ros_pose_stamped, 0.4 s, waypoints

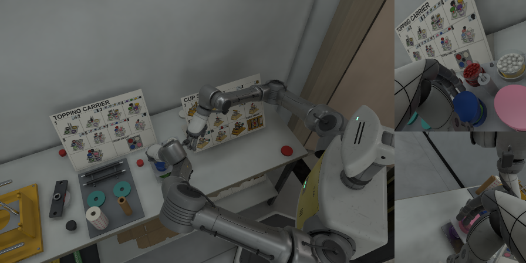R 592 -177 152, 0 0 -100, 25 97 0, 66, tips 12 10 134, 26 92 135, 7 92 135, -10 43 71. L 724 -37 122, 1 0 -100, -97 25 -1, 54, tips 12 -11 134, 26 -82 135, 7 -82 135, -11 -44 68. Base. Camera 336 480 1203, 22 -55 -81, -93 -36 -1
right_pose: {position: {x: 0.5925, y: -0.1773, z: 0.1524}, orientation: {x: -0.127, y: -0.992, z: -0.001, w: 0.001}}
right_gripper: {position: 0.0656}
right_thumb: {thumb_x: 0.0120, thumb_y: 0.0099, thumb_z: 0.1337}
right_index: {index_x: 0.0259, index_y: 0.0917, index_z: 0.1353}
right_middle: {middle_x: 0.0070, middle_y: 0.0918, middle_z: 0.1354}
right_ring: {ring_x: -0.0104, ring_y: 0.0432, ring_z: 0.0710}
left_pose: {position: {x: 0.7238, y: -0.0375, z: 0.1217}, orientation: {x: -0.612, y: 0.791, z: -0.004, w: 0.004}}
left_gripper: {position: 0.0544}
left_thumb: {thumb_x: 0.0122, thumb_y: -0.0112, thumb_z: 0.1337}
left_index: {index_x: 0.0262, index_y: -0.0817, index_z: 0.1353}
left_middle: {middle_x: 0.0070, middle_y: -0.0820, middle_z: 0.1351}
left_ring: {ring_x: -0.0106, ring_y: -0.0437, ring_z: 0.0676}
base: {forward: 0.0000, left: 0.0000, turn_left: 0.000}

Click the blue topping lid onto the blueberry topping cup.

right_pose: {position: {x: 0.5925, y: -0.1771, z: 0.1524}, orientation: {x: -0.127, y: -0.992, z: -0.001, w: 0.001}}
right_thumb: {thumb_x: 0.0116, thumb_y: 0.0097, thumb_z: 0.1336}
right_index: {index_x: 0.0259, index_y: 0.0910, index_z: 0.1353}
right_middle: {middle_x: 0.0069, middle_y: 0.0912, middle_z: 0.1354}
right_ring: {ring_x: -0.0104, ring_y: 0.0433, ring_z: 0.0707}
left_pose: {position: {x: 0.7243, y: -0.0372, z: 0.1258}, orientation: {x: -0.612, y: 0.791, z: -0.004, w: 0.004}}
left_gripper: {position: 0.0571}
left_thumb: {thumb_x: 0.0122, thumb_y: -0.0103, thumb_z: 0.1337}
left_index: {index_x: 0.0262, index_y: -0.0827, index_z: 0.1353}
left_middle: {middle_x: 0.0070, middle_y: -0.0831, middle_z: 0.1352}
left_ring: {ring_x: -0.0106, ring_y: -0.0437, ring_z: 0.0675}
